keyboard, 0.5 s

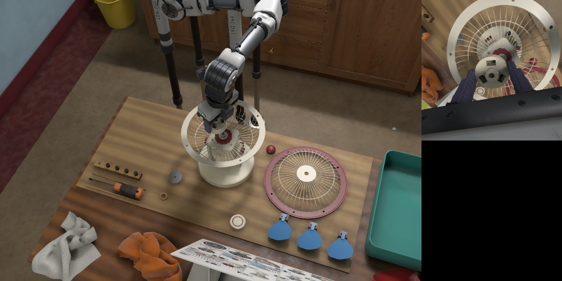R -71 1035 763, -12 99 12, 71 0 71, 54. Base. Camera 1297, -7 83 56, 100 8 0

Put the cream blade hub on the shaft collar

> d11 f11 w10 q2 x10
